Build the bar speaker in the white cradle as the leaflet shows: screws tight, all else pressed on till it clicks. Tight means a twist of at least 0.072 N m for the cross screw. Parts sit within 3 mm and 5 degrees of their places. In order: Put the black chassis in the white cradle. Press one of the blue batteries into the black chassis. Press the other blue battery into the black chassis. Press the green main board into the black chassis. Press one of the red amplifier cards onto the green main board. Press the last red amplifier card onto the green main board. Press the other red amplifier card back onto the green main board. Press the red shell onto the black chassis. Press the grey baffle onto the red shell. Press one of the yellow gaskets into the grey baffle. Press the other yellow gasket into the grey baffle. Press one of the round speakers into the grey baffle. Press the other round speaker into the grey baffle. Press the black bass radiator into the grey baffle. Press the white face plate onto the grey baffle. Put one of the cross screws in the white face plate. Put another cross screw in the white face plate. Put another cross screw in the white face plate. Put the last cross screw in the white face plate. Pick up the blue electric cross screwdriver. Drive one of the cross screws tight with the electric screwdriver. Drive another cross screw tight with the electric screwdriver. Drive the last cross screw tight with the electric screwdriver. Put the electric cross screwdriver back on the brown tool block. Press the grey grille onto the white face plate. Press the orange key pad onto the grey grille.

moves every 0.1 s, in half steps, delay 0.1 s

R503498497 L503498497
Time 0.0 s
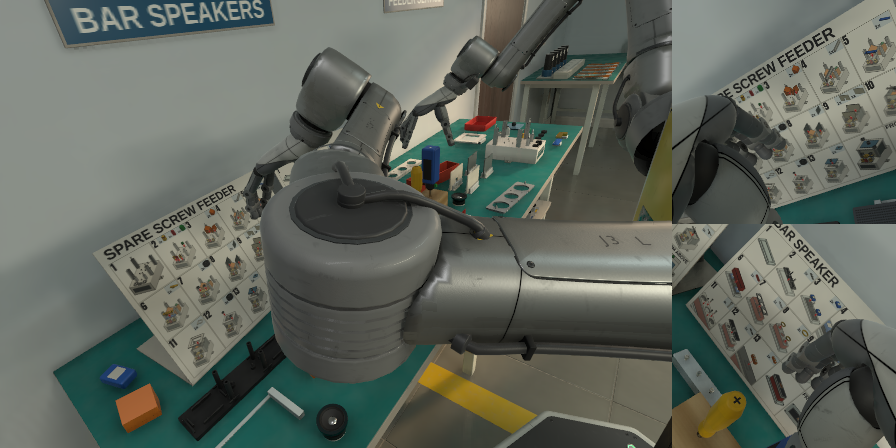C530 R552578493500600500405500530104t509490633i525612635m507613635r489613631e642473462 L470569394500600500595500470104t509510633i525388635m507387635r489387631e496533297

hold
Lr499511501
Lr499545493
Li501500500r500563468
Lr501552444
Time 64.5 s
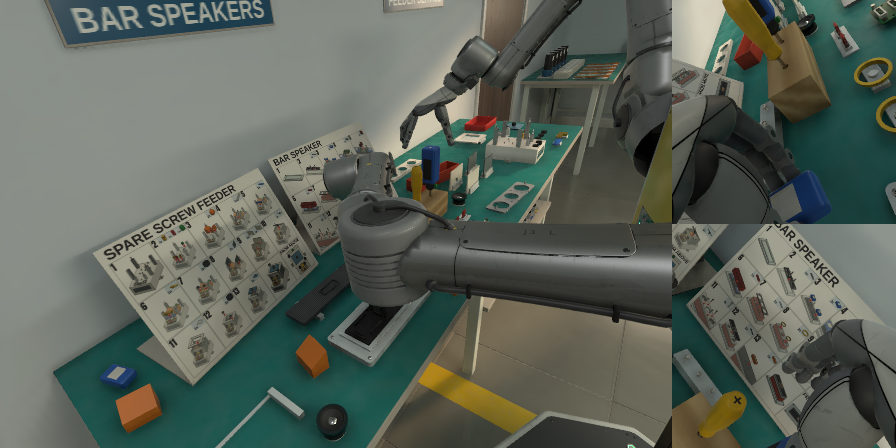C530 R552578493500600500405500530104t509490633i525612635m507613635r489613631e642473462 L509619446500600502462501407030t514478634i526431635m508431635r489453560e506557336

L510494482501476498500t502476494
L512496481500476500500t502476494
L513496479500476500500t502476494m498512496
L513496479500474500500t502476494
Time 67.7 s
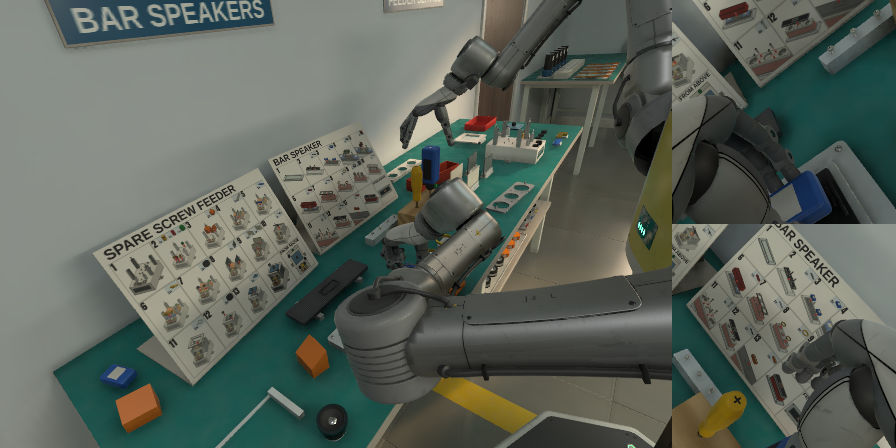C530 R552578493500600500405500530104t509490633i525612635m507613635r489613631e642473462 L523628418498600501578502437030t514478634i526431635m507431635r489453560e504576321

Lt501476494
Lt501476494
Lt501476494
Lt501476494
Lt501476494
Lt501476494
Lt501476494
L503500497499500502500t501476494
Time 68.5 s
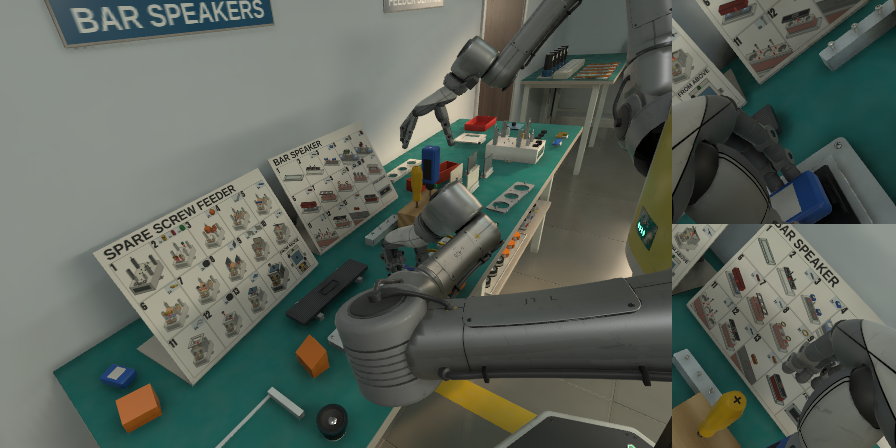C530 R552578493500600500405500530104t509490633i525612635m507613635r489613631e642473462 L523628418499600501578502437030t514478634i526431635m507431636r489453560e504577321

L503502497t501476494
L501502498499498502500t501476494
L500502497t501476494
L501502498t501476494
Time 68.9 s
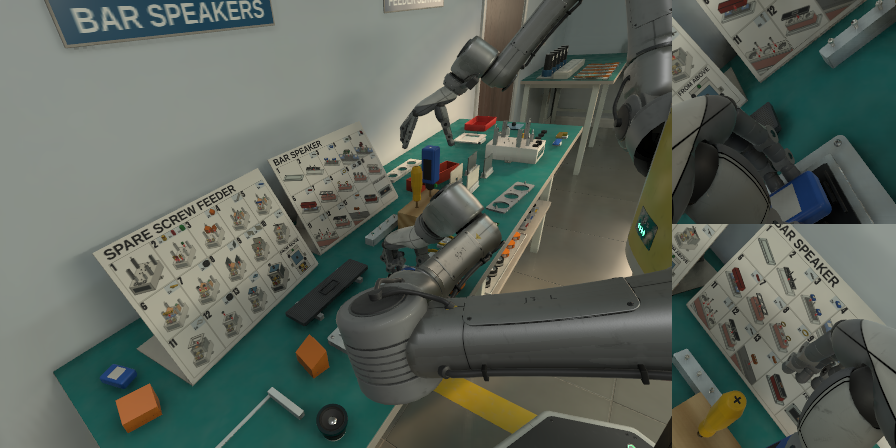C530 R552578493500600500405500530104t509490633i525612635m507613635r489613631e642473462 L523629418498600500578502438030t514478634i526431635m507431636r489453560e505577322

L501504498500498503500t501476494
L501504498t501476494
L501506498500500500500t501476494
L501508498t501476494
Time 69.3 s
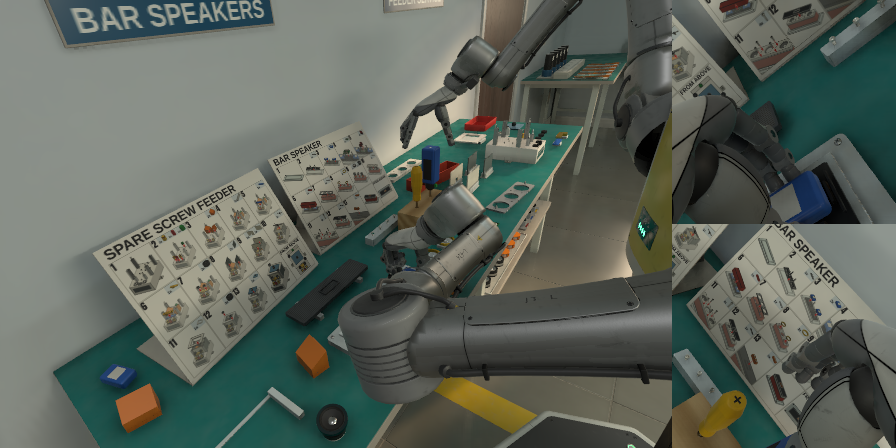C530 R553578493500600500405500530104t509490633i525612635m507613635r489613631e642473462 L523630418496600500579503438030t514478634i526431635m507431636r489453560e505578322

L501508498t501476494
L501510498t501476494
Lt501476494
Lt501475494
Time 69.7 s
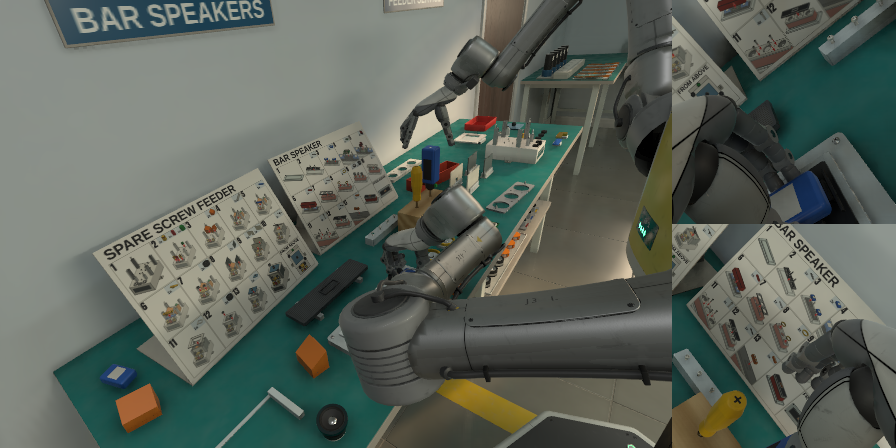C530 R552578493500600500405500530104t509490633i525612635m507613635r489613631e642473462 L523630418497600500579503438031t514478634i526431635m507431635r489453560e505578322

Lt501475494
Lt501475494
Lt501475494
Lt501475494
Lt501475494
Lt500487498i499505499m499505499
L500504497t500499500i500501500m500501500
L500502497t500501500i500499500m500499500
L503500497
L503500497t500500499i500499500m500499500
Li500499500m500499500
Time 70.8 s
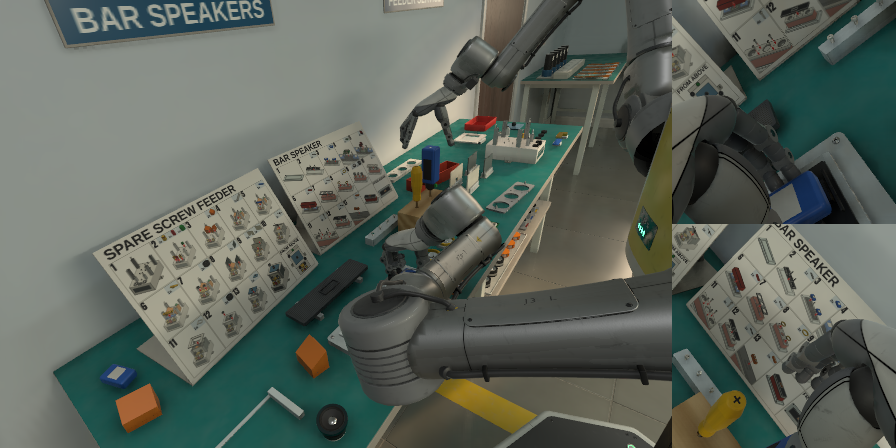C530 R552578493500600500405500530104t509490633i525612635m507613635r489613631e642473462 L523631418497600500579502438035t514480634i526430636m507429635r489453560e505578322

Lt499504500i500495500m500495500
Lt499506500i500488499m500487499r500502505
Lt499504501i500490500m500490500r500503507
Lt500500501r500503507
Lt500497500r500501506
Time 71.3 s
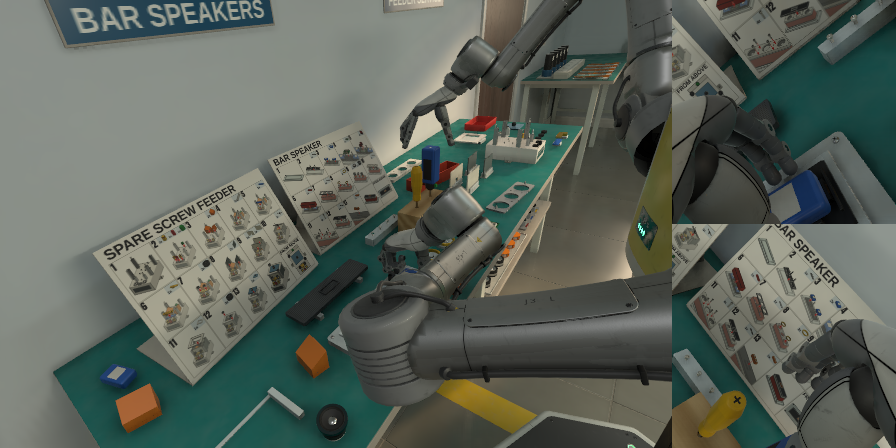C530 R552578493500600500405500530104t509490633i525612635m507613635r489613631e642473462 L523631418497600500579502438051t513485634i526419635m507418635r489456566e505578322

L501492498t501496500
L500484497t501496500i499501500m500501500r500500503
L501478496t500495500i499502500m500502500r500500501
L501476496t500499500i500501500m500501500
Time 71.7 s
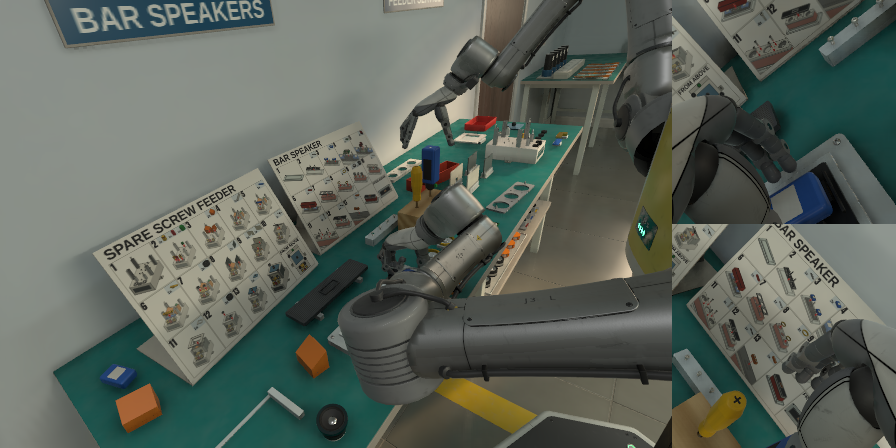C530 R552578493500600500405500530104t509490633i525612635m507613635r489613631e642473462 L523628418497600500579502438045t514480634i525419636m507419635r489457571e505577322

L501480493501502498500t501497500i500504500m500504500
L502486489503502497500t501495500i500505500m500505500
L502492489503502497500i500505500m500505500
Lt501495500i500504500m500504500
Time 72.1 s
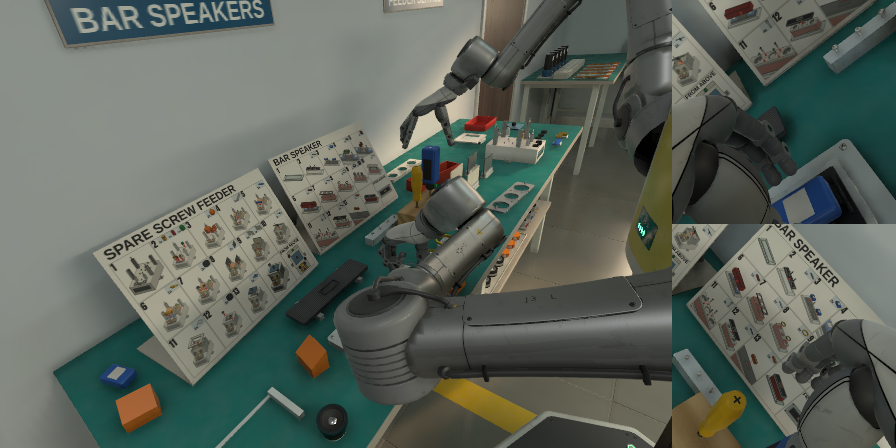C530 R552578493500600500405500530104t509490633i525612635m507613635r489613631e642473462 L523625417498600501578502437036t514476634i525424636m507423635r489457571e504576320

L501498498t501491498i500505499m500504499r500500499
Lt500499500i500501500m500501500r500500501
Lt500501500i500501500m500501500r500500501
Lt500499501i500503501m500504501
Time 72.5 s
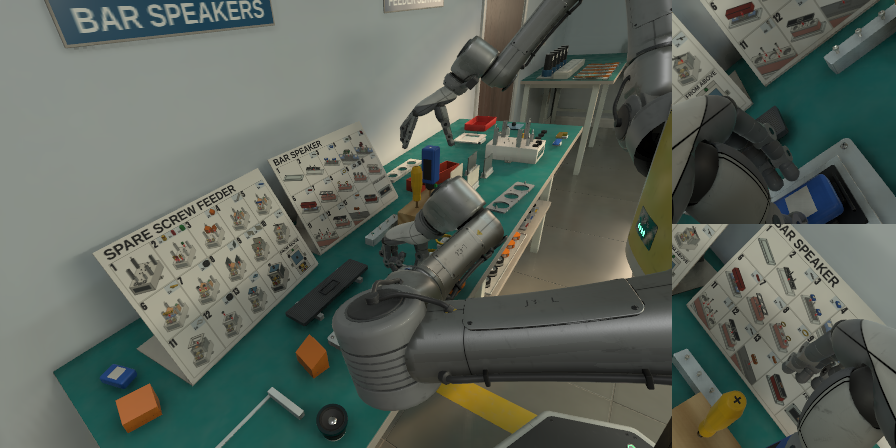C530 R552578493500600500405500530104t509490633i525612635m507613635r489613631e642473462 L523625417499600501578502437027t515471634i525427635m507427635r489457571e504576320

Lt501496500i500505500m500505500
Li500506500m500505500
Lt501496500i500506500m500506500r500500499
Lt501496500i500506500m500505500
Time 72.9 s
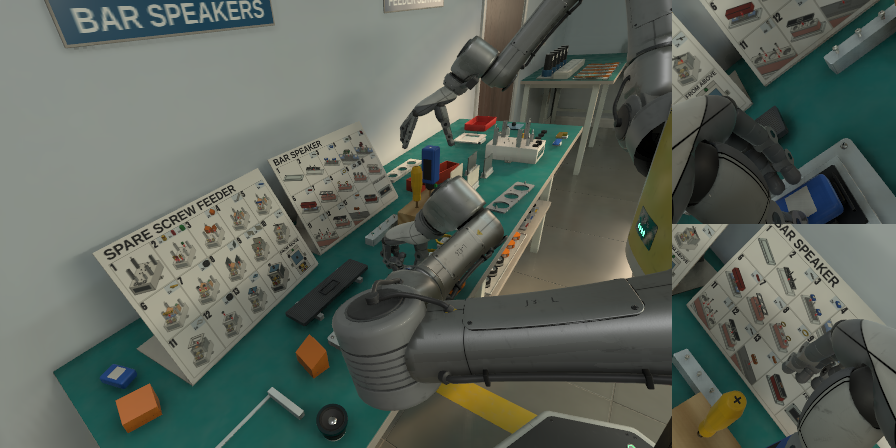C530 R552578493500600500405500530104t509490633i525612635m507613635r489613631e642473462 L523625417499600501578502437018t516467634i526434636m507433636r489457572e504576320

Li500506500m500506500
Lt501496501i500506500m500506500
Li500506500m500506500
Lt501495500i500506500m500506500
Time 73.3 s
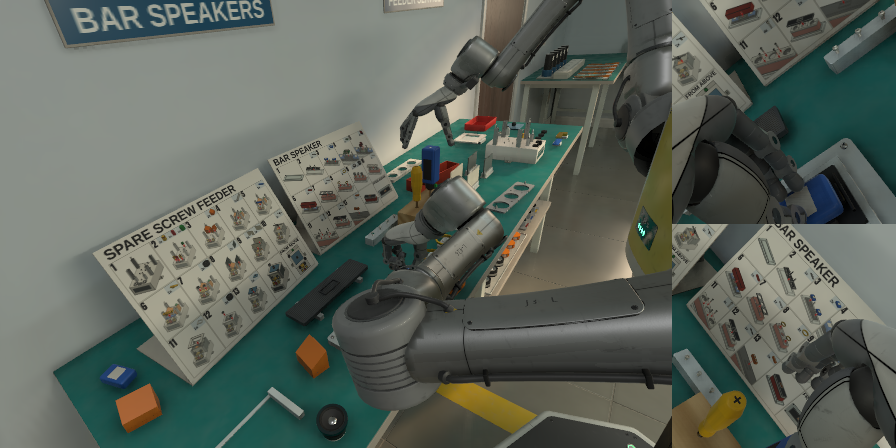C530 R552578493500600500405500530104t509490633i525612635m507613635r489613631e642473462 L523625417499600501578502437007t516464635i526440636m507440636r489457571e504576320

Lt501493499
Lt501493499
Lt501495500i500501499
Lt500499499i499502499m500502499
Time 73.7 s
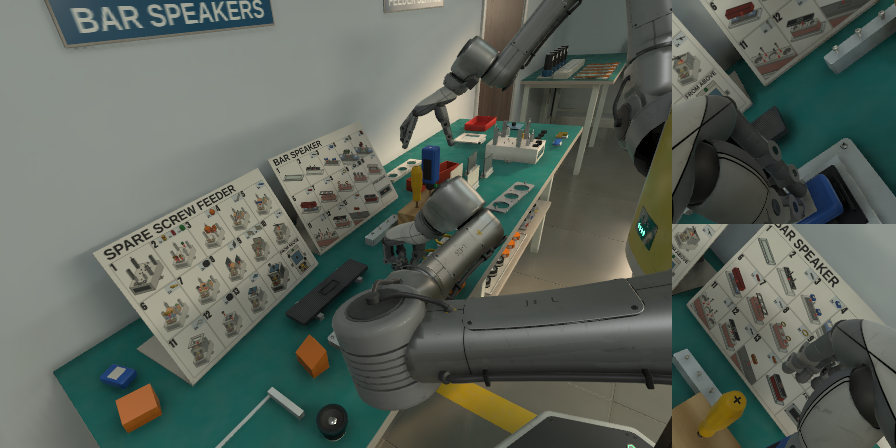C530 R552578493500600500405500530104t509490633i525612635m507613635r489613631e642473462 L524625417499600501578502437000t517457634i526445636m507445636r489457571e504576320

Lt501488495i498506497m499507496r500500499
Lt503476490i497510495m499511494r500500497
Lt505462480i495516491m498516490r500500497
L501500498t505463480r500500497
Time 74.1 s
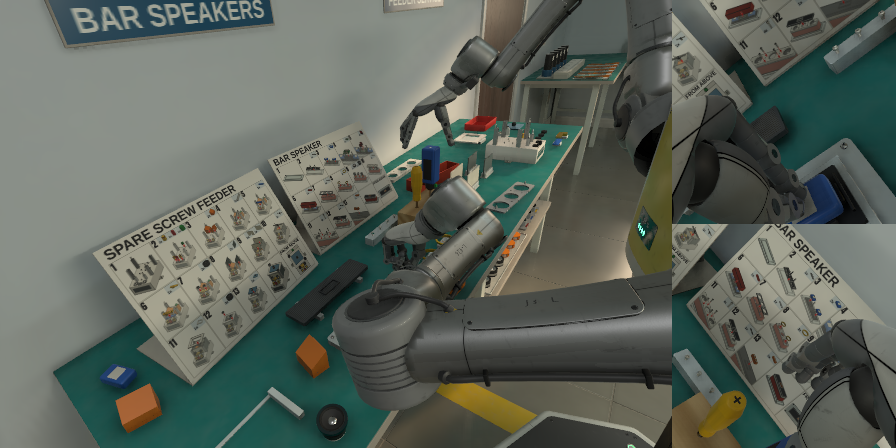C530 R552578493500600500405500530104t509490633i525612635m507613635r489613631e642473462 L524625417499600501578502437000t518455634i526448635m507450633r489457568e504576320

L501502498t504468483i495515492m498511493r500500497
L500502497t503470483i493518491m499506496r500500497
L500502497t503473484r500500497
L500502497t503472484r500499497e499494502
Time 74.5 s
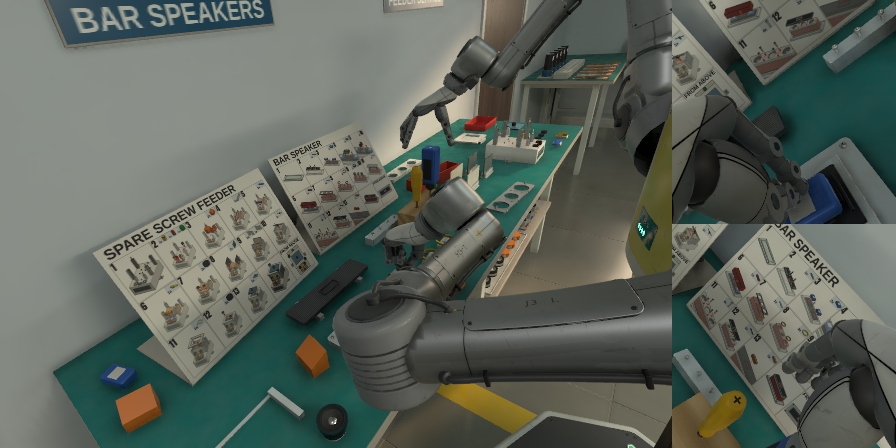C530 R552578493500600500405500530104t509490633i525612635m507613635r489613631e642473462 L523626417499600501578502437000t519448631i526443636m505459627r489456565e504576320

L501502498t503474485m500502499r500499497
L501502498t503474485
L503504500t503475485r500499498
Lt503473484i495522489
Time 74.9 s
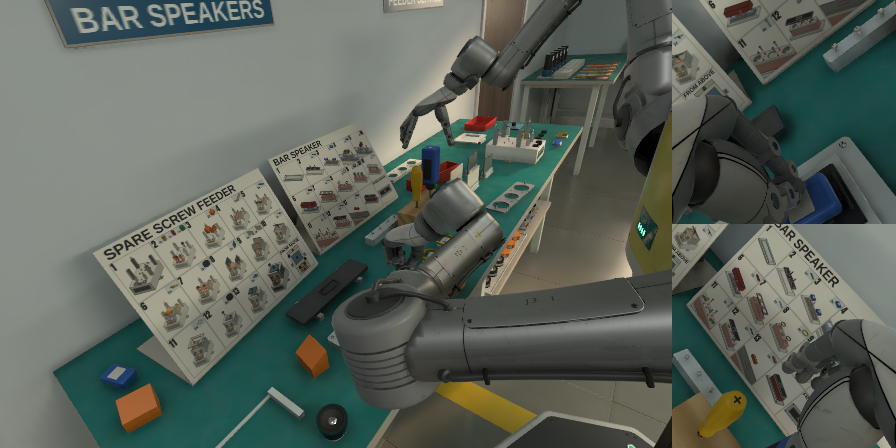C530 R552578493500600500405500530104t509490633i525612635m507613635r489613631e642473462 L523626417498600501578502437000t519448631i525442636m505459627r489455562e504576320

L504506498t503472483i495523489m500502498r500498499
Lt503473483
Lt503473484
Lt503473484
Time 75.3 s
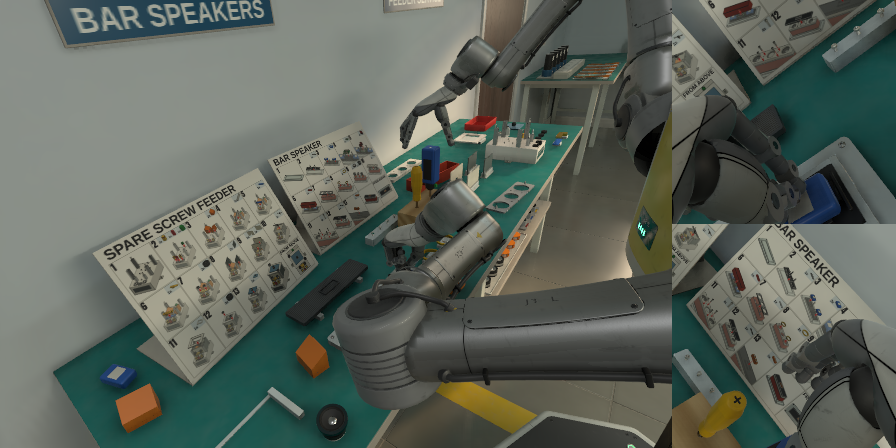C530 R552578493500600500405500530104t509490633i525612635m507613635r489613631e642473462 L524627417498600502578502437000t519447631i526442636m505460627r489453561e504576320

Lt503473484
Lt503473484
Lt503473484
L501502498t503474485i495522490m500501500
L501498498t501485492i497514494m500494503r500501502
L503494497t498504500i500498499m501484506r500503507
L501492496t497516503i500493499m501478507r500501508
L500490497t497517503i500492500m501483505r500501506
Li500496500m501487504r500501505
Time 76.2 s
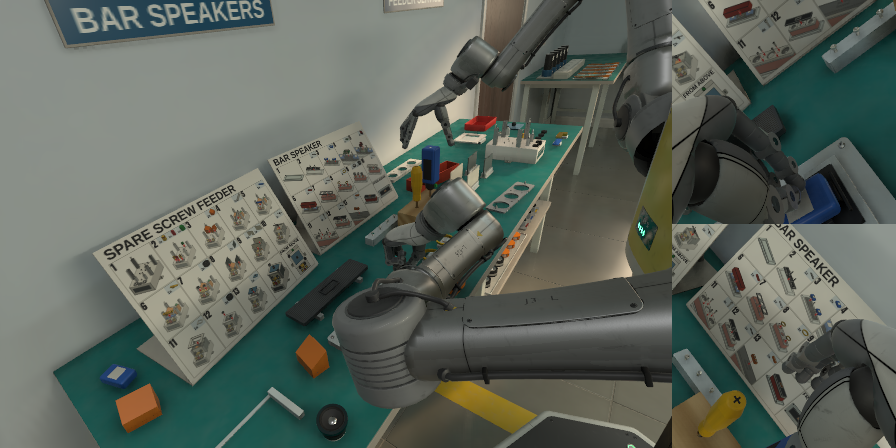C530 R552578493500600500405500530104t509490633i525612635m507613635r489613631e642473462 L524626417499600501578502437000t518455632i526437636m506442633r489455568e504575320

hold
Lt500500501i499502500m500498501
Lt500497500i499503499m500501500
Lt501492499i499505499m500503499r500500498
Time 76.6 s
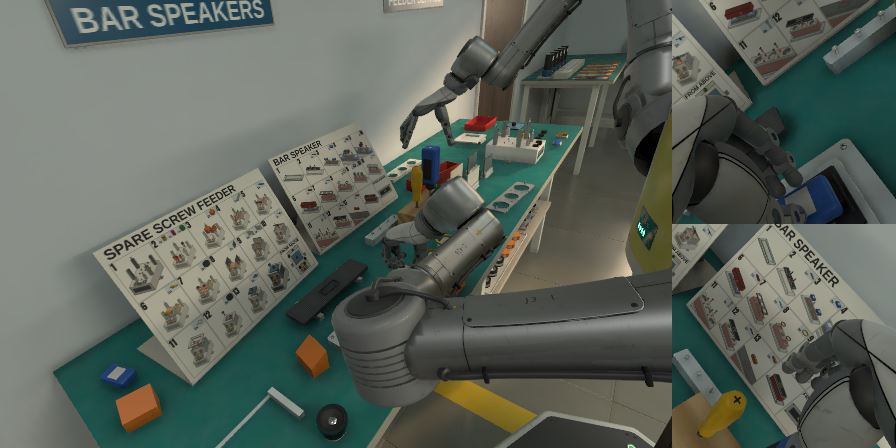C530 R552578493500600500405500530104t509490633i525612635m507613635r489613631e642473462 L524625417499600501578502437013t516464634i526435636m507435635r489457572e504575320

Lt500498500i500501500m500501500r500500499
Lt500502500
Lr500500501
Li500499500
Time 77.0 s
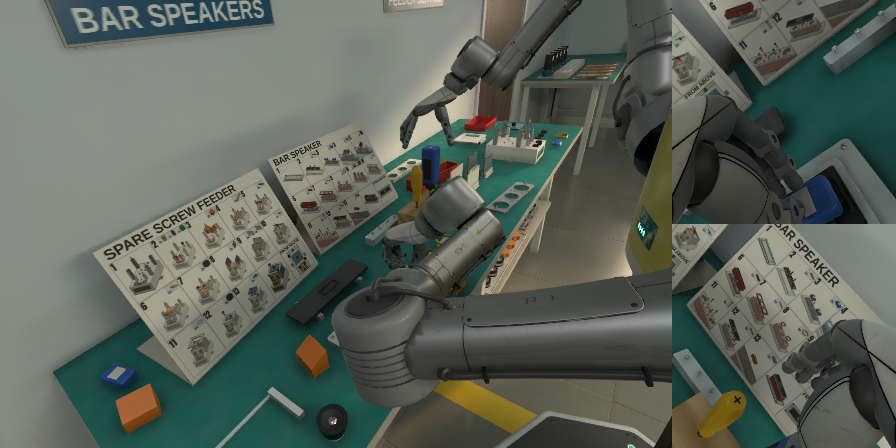C530 R552578493500600500405500530104t509490633i525612635m507613635r489613631e642473462 L524625417499600501578502437008t517461634i525437636m507436635r489457571e503575320

hold
hold
L503502497
L503504497
L503504497
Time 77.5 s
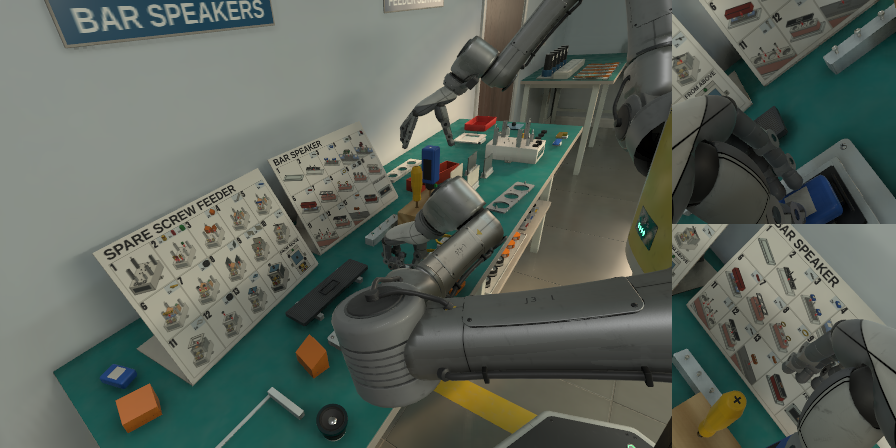C530 R552578493500600500405500530104t509490633i525612635m507613635r489613631e642473462 L524626417499600501578502437010t516463634i525437635m507436635r489457571e504576320

L500504497
L500504497
L500504497
L501506498
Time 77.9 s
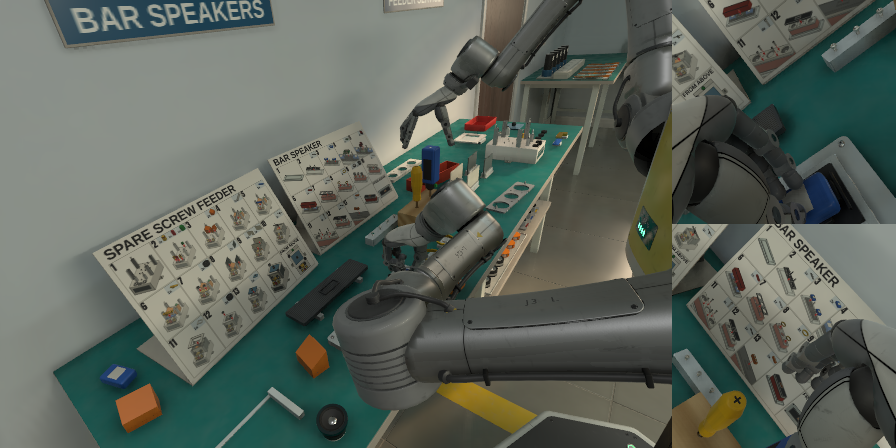C530 R552578493500600500405500530104t509490633i525612635m507613635r489613631e642473462 L524627417499600501578502437010t516463634i525437635m507436635r489457571e504576320

L501508498t500499501
L501508498
L503510497
L503510497i501499500
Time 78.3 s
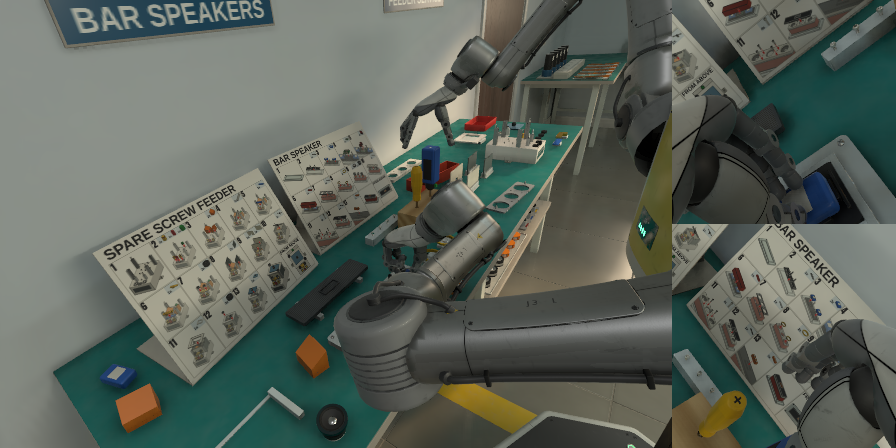C530 R552578493500600500405500530104t509490633i525612635m507613635r489613631e642473462 L524627417499600501578502437011t516464635i525437635m507436635r489457571e504577320

L501510498
Lt500498499
L501510498
Lt501497499
hold
Lt501496499
